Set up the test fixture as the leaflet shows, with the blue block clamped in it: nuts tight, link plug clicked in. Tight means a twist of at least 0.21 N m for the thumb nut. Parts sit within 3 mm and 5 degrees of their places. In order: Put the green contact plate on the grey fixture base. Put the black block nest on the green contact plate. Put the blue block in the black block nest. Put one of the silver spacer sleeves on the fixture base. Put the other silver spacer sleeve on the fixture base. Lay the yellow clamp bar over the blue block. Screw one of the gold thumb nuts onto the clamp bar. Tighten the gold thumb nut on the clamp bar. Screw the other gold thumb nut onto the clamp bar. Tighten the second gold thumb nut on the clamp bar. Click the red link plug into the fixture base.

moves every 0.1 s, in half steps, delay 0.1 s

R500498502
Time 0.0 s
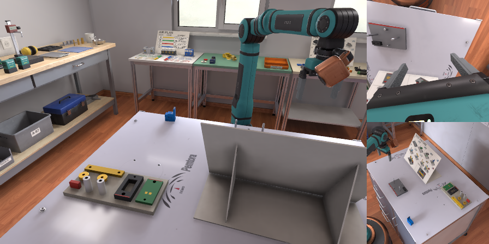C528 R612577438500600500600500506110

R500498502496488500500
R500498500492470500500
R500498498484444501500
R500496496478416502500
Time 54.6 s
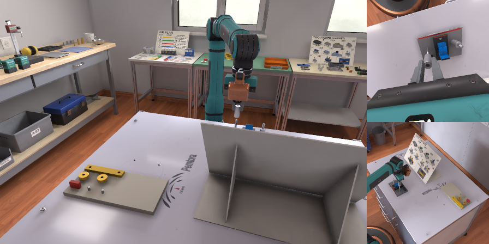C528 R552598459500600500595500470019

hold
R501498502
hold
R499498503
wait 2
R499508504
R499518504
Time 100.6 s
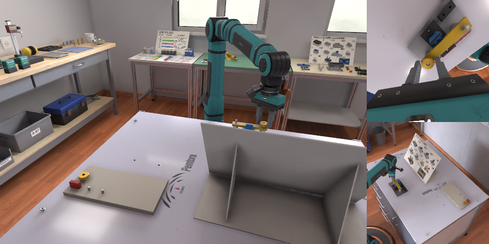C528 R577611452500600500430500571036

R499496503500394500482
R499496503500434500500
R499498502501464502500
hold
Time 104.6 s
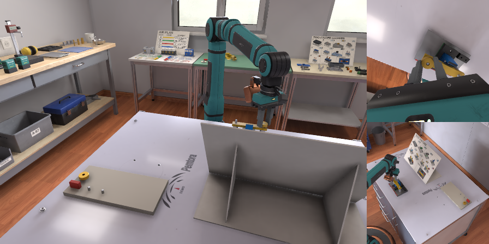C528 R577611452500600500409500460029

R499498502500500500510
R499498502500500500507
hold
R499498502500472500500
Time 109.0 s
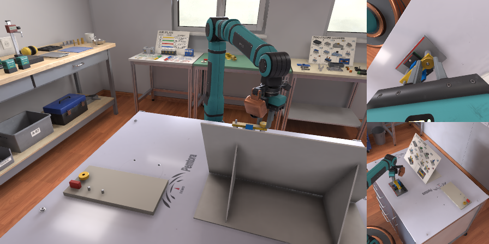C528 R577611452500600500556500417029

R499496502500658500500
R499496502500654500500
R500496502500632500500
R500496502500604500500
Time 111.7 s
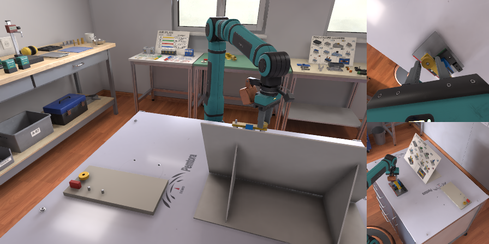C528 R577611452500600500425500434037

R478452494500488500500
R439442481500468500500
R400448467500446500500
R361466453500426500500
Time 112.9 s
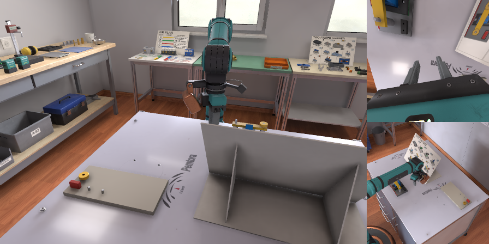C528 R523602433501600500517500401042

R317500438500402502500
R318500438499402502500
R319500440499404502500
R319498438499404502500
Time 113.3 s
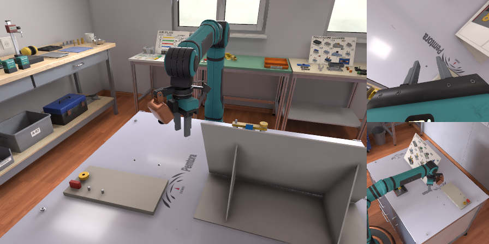C528 R496602423501600500563500422042

R319500440499404501500
R319500438498404501500
R319500439499404503500
R319498439499404503500
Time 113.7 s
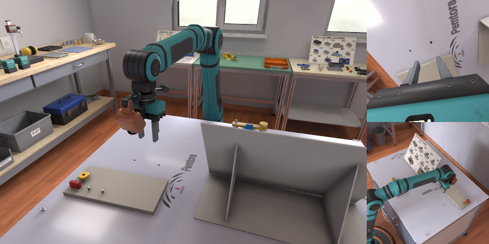C528 R468602413501600500593499462042

R321500438499404503500
R322504438498404500500
R329512441498408500500
R350538448500420502500
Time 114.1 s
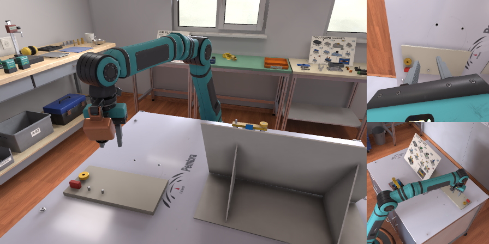C528 R441602404501600500599499511042

R379564459500434502500
R422580473499456502500
R458578486
R485554495
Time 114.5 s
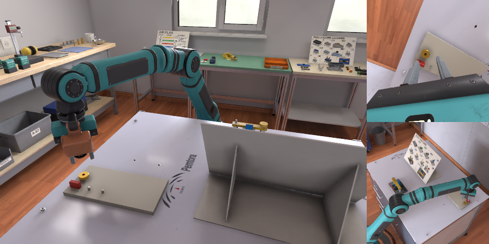C528 R423611397501600500590499544042

hold
hold
hold
hold
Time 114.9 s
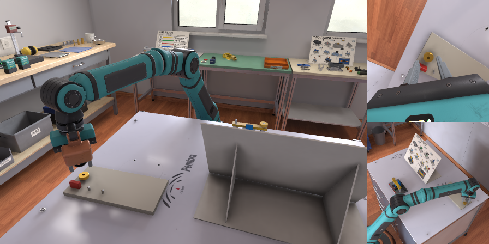C528 R422616397500600500589500546042

R502498501
hold
hold
R504498500
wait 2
R504518500
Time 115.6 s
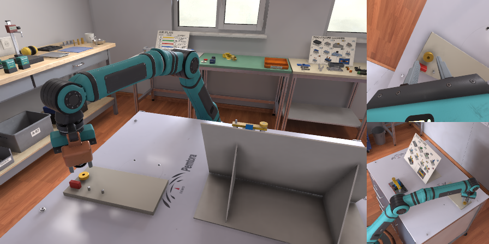C528 R422617397500600500589500546042

R504538500
R504550500
R502546501
R502530501
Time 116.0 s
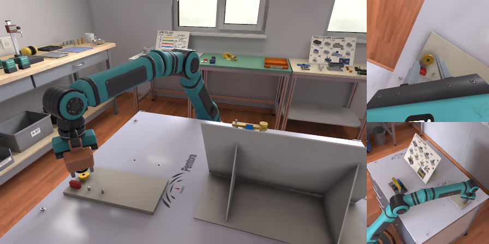C528 R422622397500600500589500546042

hold
hold
R504500502500500500477
hold
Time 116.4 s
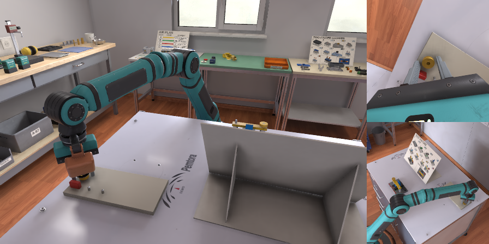C528 R422625397500600500589500546042

hold
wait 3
R502468501
R504438502500498500500
R509394505500496500500
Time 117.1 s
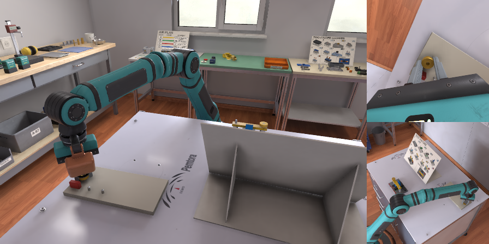C528 R422625397500600500589500546029

R521368511500488500500
R554372526500472500500
R590392544500452500500
R628428563500432500500
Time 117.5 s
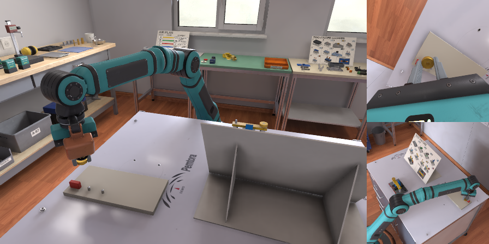C528 R424609398500600500587500550029

R652460575500418500500
R665482582500410500500
R669492583500408500500
R672496584500408500500
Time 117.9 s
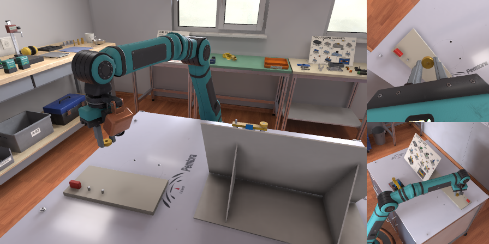C528 R444600407500600500562500579029

R671496584500406500500
R674498585502406499500
R673498585502406499500
R673498586502406500500
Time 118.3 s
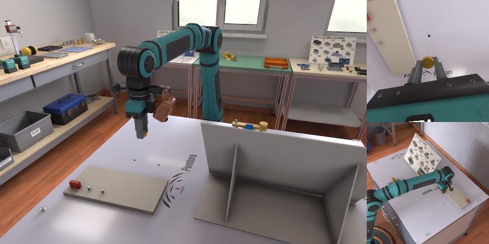C528 R470600420499600500517501599029

R672498586500406498500
R672496585500406498500
R671496585500406498500
R672496585501406498500
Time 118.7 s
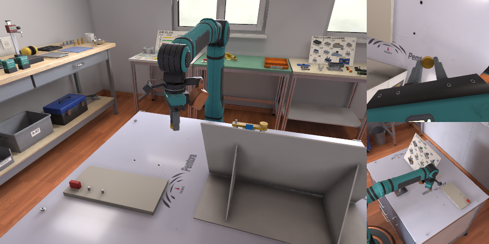C528 R496600432499600500468500595029

R672498586501406498500
R671498585501406498500
R671498584501406498500
R668498581501408499500
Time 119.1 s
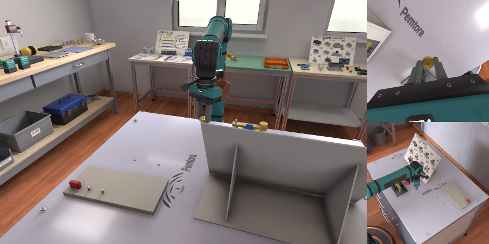C528 R521600445499600500427500569029

R659502577502412499500
R629512565501428497500
R594520548501448497500
R555520529499470498500
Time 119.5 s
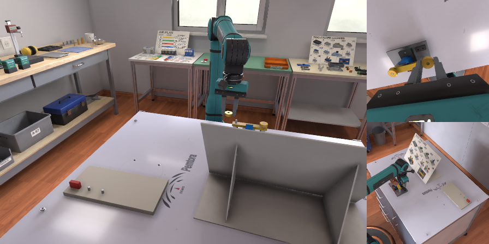C528 R545601456499600500404499529029

R528512514
hold
hold
hold
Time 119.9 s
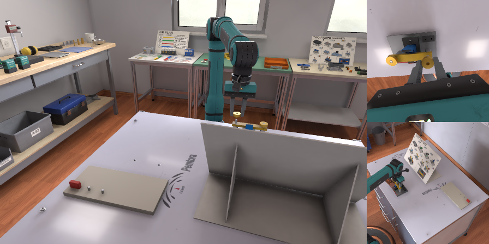C528 R552604460500600500401500516029

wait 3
R498498502
hold
hold
R498508502
R498516502
R498524502
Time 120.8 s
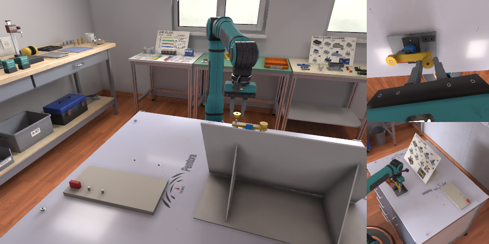C528 R552604460500600500401500516029

R500524502
R500522502
R500520502
hold
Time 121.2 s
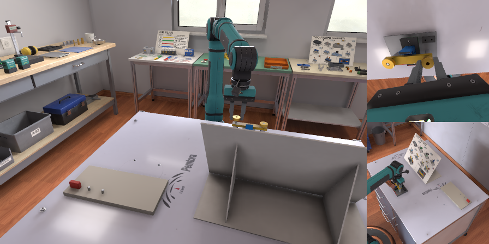C528 R552608460500600500401500516029

hold
hold
R500500502500544500500
R500500502500588500500
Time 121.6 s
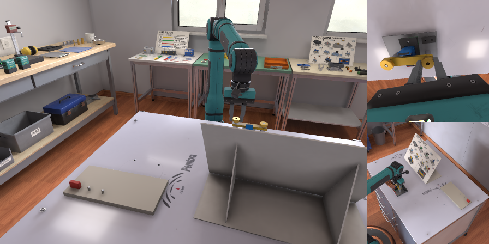C528 R552610460500600500401500516029

R500500502500628500500
R499500503500646500500
R499500503500652500500
R498500501500654500500
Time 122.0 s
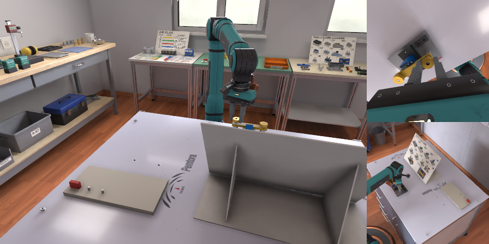C528 R552610460500600500429500570029

R499500502500654500500
R499500502500654500500
R499500502500654500500
R498500502500654500500
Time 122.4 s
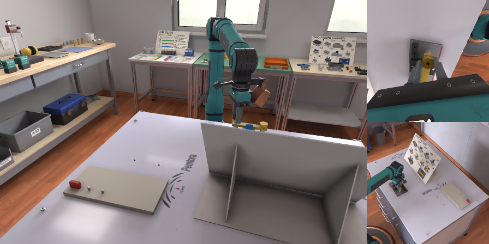C528 R552610460500600500500500600029

R498500502500656500500
R499500503500656500500
R499500503500656500500
R500498503500654500500
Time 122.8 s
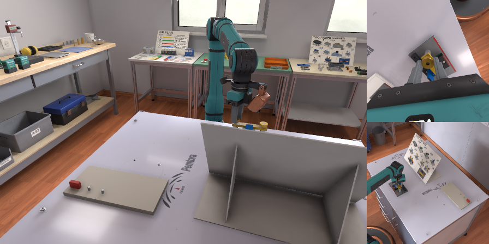C528 R552610460500600500572500569029

R499498504500654500500
R498498504500654500500
R499498504500654500500
R500498504500654500500
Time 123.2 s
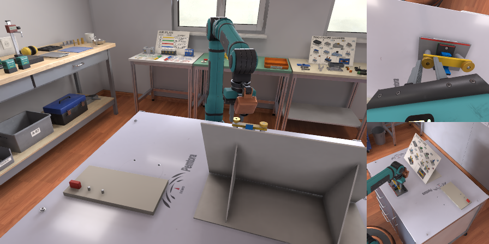C528 R552610460500600500600500496029

R499498504500654500500
R499498503500654500500
R499498503500654500500
R500498503500654500500
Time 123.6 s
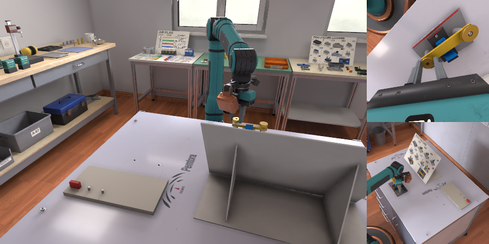C528 R552610460500600500567500425029

R500498503500654500500
R501498503500654500500
R500498502500652500500
R500498502500652500500
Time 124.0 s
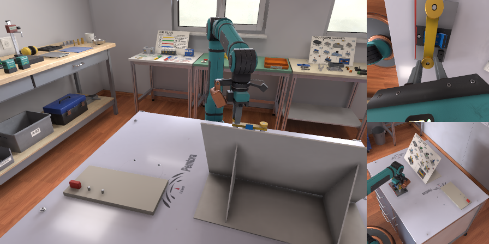C528 R552610460500600500493500400029

R500498502500652500500
R501498502500654500500
R499498503500642500500
R500498503500618500500
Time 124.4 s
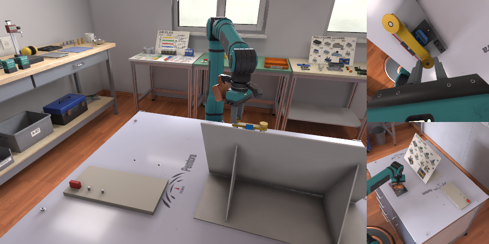C528 R552610460500600500424500435029

R499498502500586500500
hold
R499498502500526500500
hold
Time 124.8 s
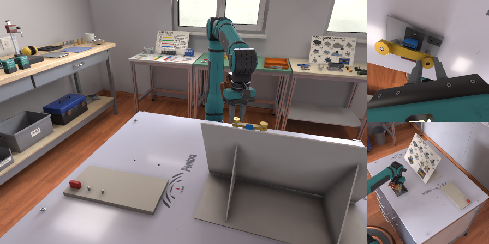C528 R552610460500600500403500475029

hold
hold
hold
R500498502500500500510
R500498502500500500507
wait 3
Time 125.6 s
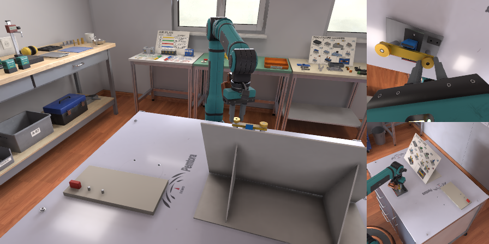C528 R552610460500600500402500478029

hold
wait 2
R500498502500480500500
R500498502500436500500
R500498502500394500500
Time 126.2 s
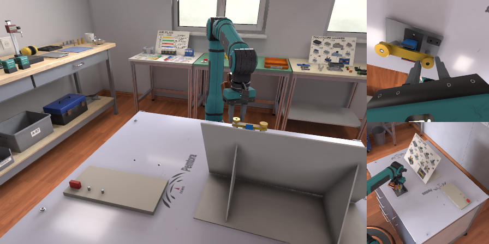C528 R552610460500600500403500477036

R499498502500362500500
R501498503500350500500
R500498503500344500500
R501498501500344500500
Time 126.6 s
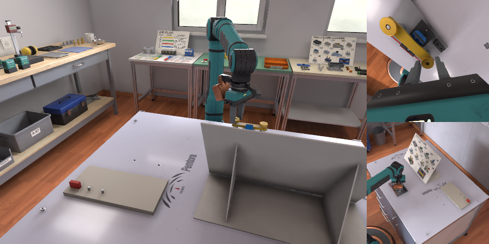C528 R552610460500600500433500426036

R501498502498344501500
R501498502498344501500
R500498502498344500500
R500496502500342500500
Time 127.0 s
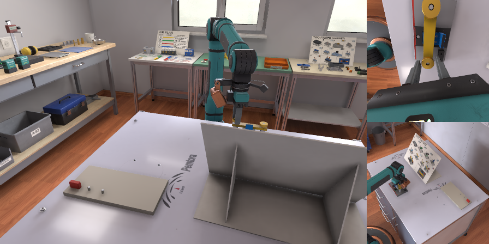C528 R552610460500600500508500400036

R499498502500342500500
R499498502500342500500
R500498503500344500500
R500498503499344498500
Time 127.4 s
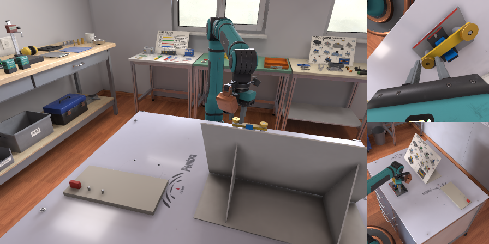C528 R552610460500600500578500438036

R499498503499344498500
R499498502499344498500
R500498502500342500500
R500498502500342500500
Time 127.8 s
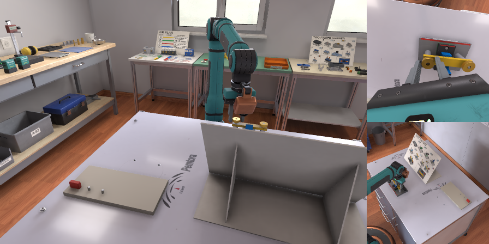C528 R552610460500600500599500515036

R499498502500342500500
R499498502500344500500
R500498503500344500500
R501496502500344500500
